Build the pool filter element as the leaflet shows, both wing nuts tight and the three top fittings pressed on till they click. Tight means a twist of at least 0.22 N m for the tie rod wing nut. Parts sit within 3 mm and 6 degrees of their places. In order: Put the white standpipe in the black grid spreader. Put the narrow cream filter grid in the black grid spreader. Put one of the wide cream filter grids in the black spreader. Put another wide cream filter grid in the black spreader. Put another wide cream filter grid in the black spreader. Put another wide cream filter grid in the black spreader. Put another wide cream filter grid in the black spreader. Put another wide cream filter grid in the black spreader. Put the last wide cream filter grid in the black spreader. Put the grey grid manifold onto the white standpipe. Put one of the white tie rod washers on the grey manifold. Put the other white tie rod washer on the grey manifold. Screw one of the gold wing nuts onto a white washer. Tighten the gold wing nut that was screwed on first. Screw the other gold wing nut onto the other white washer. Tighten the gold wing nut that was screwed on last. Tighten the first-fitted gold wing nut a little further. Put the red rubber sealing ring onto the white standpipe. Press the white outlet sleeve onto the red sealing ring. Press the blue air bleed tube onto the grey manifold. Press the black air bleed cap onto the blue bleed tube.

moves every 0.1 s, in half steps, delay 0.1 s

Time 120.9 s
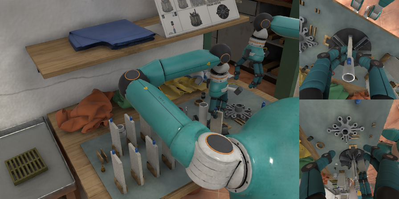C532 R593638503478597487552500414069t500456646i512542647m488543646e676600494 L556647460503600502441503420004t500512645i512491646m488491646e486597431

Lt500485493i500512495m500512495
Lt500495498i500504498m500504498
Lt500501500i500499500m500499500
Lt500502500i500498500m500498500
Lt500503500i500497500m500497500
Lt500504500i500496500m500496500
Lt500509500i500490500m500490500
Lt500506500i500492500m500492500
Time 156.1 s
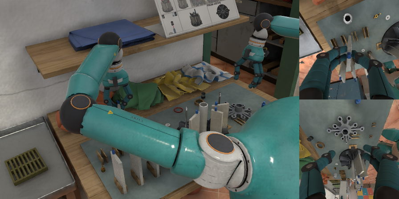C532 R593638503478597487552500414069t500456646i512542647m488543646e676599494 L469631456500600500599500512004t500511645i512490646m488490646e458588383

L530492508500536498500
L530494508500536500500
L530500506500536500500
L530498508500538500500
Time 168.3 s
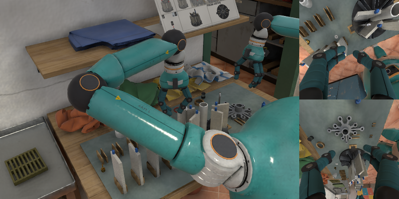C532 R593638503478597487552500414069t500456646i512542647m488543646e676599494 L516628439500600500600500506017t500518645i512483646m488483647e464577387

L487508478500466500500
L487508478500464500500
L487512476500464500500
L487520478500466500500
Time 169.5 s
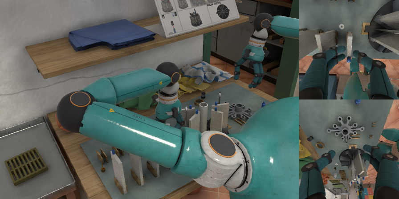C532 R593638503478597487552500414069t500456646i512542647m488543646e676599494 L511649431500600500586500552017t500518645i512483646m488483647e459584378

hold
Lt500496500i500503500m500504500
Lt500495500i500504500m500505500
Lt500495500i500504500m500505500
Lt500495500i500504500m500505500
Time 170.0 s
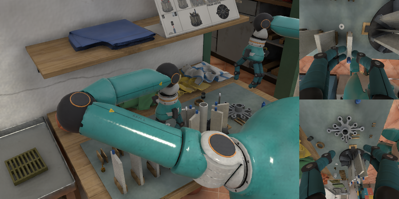C532 R593638503478597487552500414069t500456646i512542647m488543646e676599494 L511649431500600500586500552011t500514645i512486646m488487647e459584378

Lt500495500i500504500m500505500
Lt500500499i500504500m500500499
Lt500495498i500503499m500504498
Lt500485493i500510496m500512495
Lt500476487i500516492m500518492
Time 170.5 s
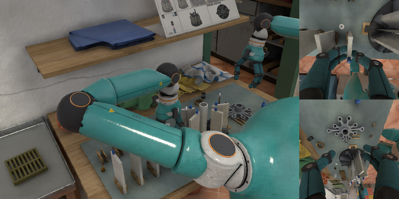C532 R593638503478597487552500414069t500456646i512542647m488543646e676599494 L511649431500600500586500552007t500513646i512489647m488488647e459584378

Lt500475486i500518491m500520491
hold
hold
L500480500
L500456500
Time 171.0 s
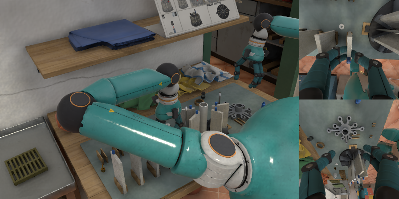C532 R593638503478597487552500414069t500456646i512542647m488543646e676599494 L511649431500600500586500552004t500510645i512489646m488489646e459583378

L500432502500504500500
L502414502500508500500e513470493
L502406502500512500500e515466493
L502406500500514500500e514470497
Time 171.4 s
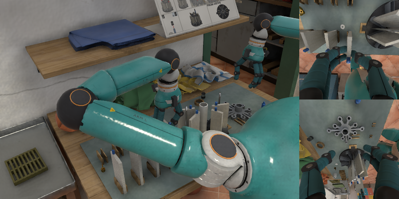C532 R593638503478597487552500414069t500456646i512542647m488543646e676599494 L511633431500600501588500548004t500510645i512489646m488489646e461577376

L502406500498516500500e515472503
L503408503498518500500e516472509
L506408509500520500500e520472518
L512412516500522500500e523468528
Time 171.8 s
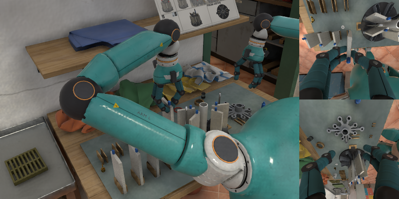C532 R593638503478597486552500414069t500456646i512542647m488543646e676600494 L512615431500600500592500538004t500510645i512489646m488489646e464573377

L528434533498528500500
L542456550500534502500
L550482561500536502500
L555492564500538502500
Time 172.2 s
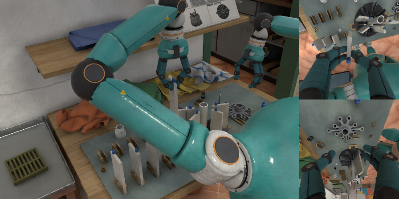C532 R593638503478597487552500414069t500456646i512542647m488543646e676599494 L517600438500600500598500518004t500510645i512489646m488489646e470567386

L557498565500536502500e545488574
L558500567500536502500e548490569
L558500567502538500500e552496568
L558502567502538500500e554502566
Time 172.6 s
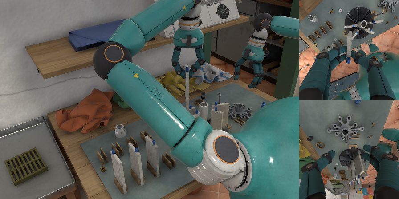C532 R593638503478597487552500414069t500456646i512542647m488543646e676599494 L529599452498600500600502491004t500510645i512489646m488489646e479564403

L557500565502536502500e557502563
L557500565502536502500e560502560
L557502565500536502500e564506558
L555506564500536500500e565508553
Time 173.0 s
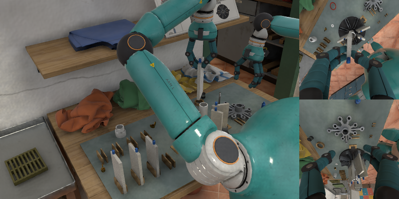C532 R593638503478597487552500414069t500456646i512542647m488543646e676599494 L542599467498600501593502463004t500510645i512489646m488489646e492565417

L549526557502532500500
L539550545502526502500
L522574524
L506588507502504500500
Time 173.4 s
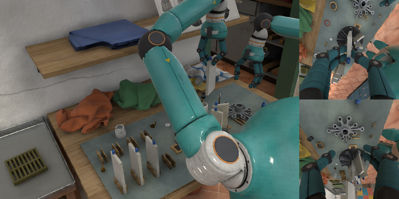C532 R593638503478597487552500414069t500456646i512542647m488543646e676599494 L553607480497600501581503441004t500510645i512489646m488489646e503570429

L498592498
L497592497t500477488i500519491
L500582498
L500568498
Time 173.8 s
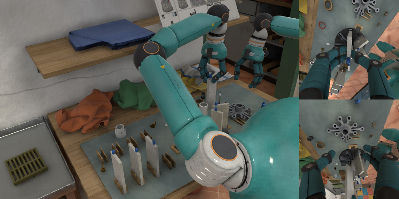C532 R593638503478597487552500414069t500456646i512542647m488543646e676599494 L553627479497600502580503441004t500510645i512489646m488489646e498580431

L500550498e491518504
L498536498e494510501
L500518498
hold
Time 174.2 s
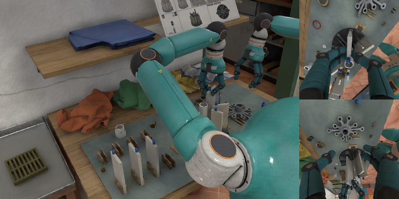C532 R593638503478597486552500414069t500456646i512542647m488543646e676600494 L553637479497600502580503441004t500510645i512489646m488489646e496583432

L500498500
hold
hold
L500502500
L502504500498502500500
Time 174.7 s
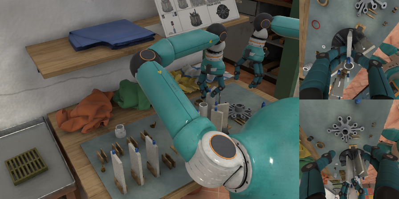C532 R593638503478597487552500414069t500456646i512542647m488543646e676600494 L553637479497600502580503441004t500510645i512489646m488489646e496583432

L504508499
L504508499
L502508500
L500510500
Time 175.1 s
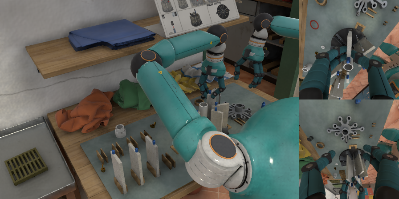C532 R593638503478597487552500414069t500456646i512542647m488543646e676600494 L554639479497600501580503440004t500510645i512489646m488489646e496584433

L500510502
L500506502
L500504500
L500504500
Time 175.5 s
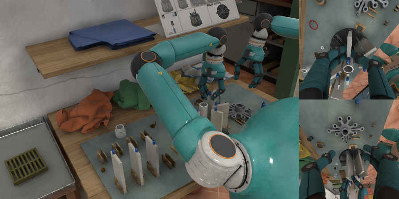C532 R593638503478597487552500414069t500456646i512542647m488543646e676600494 L554640479497600501580503440004t500510645i512489646m488489646e496584433

L500502500
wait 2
L500502500
L500506500
L500512500
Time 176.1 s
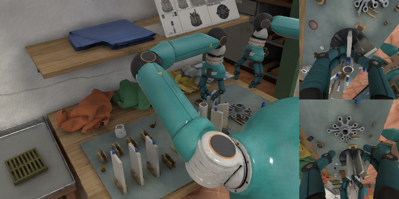C532 R593638503478597487552500414069t500456646i512542647m488543646e676600494 L554641479497600501580503440004t500510645i512489646m488489646e496585433

L500514500
L500514500
L500514500
L500512498
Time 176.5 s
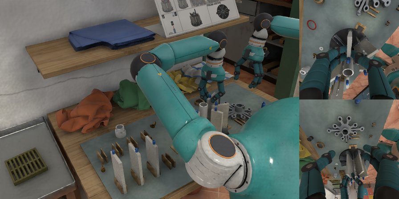C532 R593638503478597487552500414069t500456646i512542647m488543646e676600494 L554644479497600501580503440004t500510645i512489646m488489646e496586433

L500510498
L500508500
L500508500
hold
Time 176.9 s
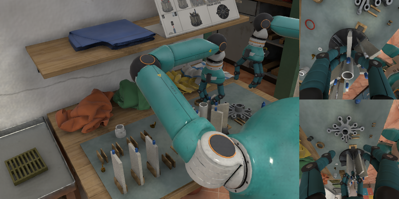C532 R593638503478597487552500414069t500456646i512542647m488543646e676600494 L554646479497600501580503440004t500510645i512489646m488489646e495587434

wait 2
Lt500488495i500510496m500510496
Lt500500499i500501500m500501500
Lt500501500i500499500m500499500
Lt500502500i500497500m500497500
Lt500503500i500496500m500496500
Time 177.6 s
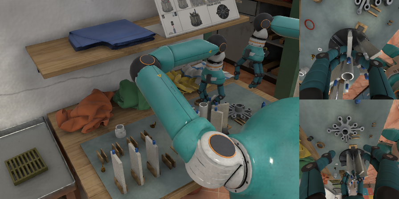C532 R593638503478597487552500414069t500456646i512542647m488543646e676600494 L554646479497600501580503440007t500513645i512488647m488488647e495588434

Lt500505500i500495500m500495500
Li500497500m500497500
hold
hold
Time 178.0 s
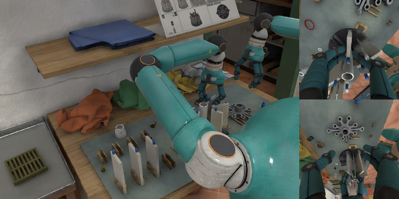C532 R593638503478597487552500414069t500456646i512542647m488543646e676600494 L554646479497600501580503440016t500517645i512484647m488484647e495588434

hold
hold
hold
hold
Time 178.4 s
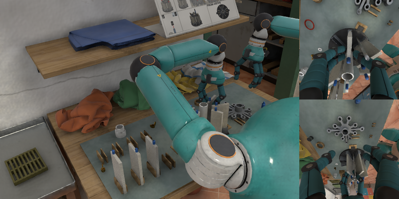C532 R593638503478597487552500414069t500456646i512542647m488543646e676600494 L554646479497600501580503440017t500518645i512483647m488483647e495588434

hold
hold
hold
L500482500
L500460500
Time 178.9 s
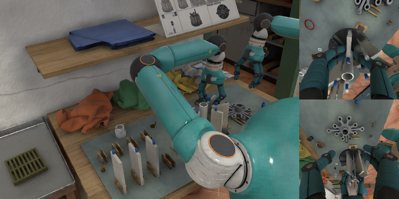C532 R593638503478597487552500414069t500456646i512542647m488543646e676600494 L554646479497600501580503440017t500518645i512483647m488483647e495588434

L500438500
L498424498
L485430487500492500500
L469444470500482498500e474466467
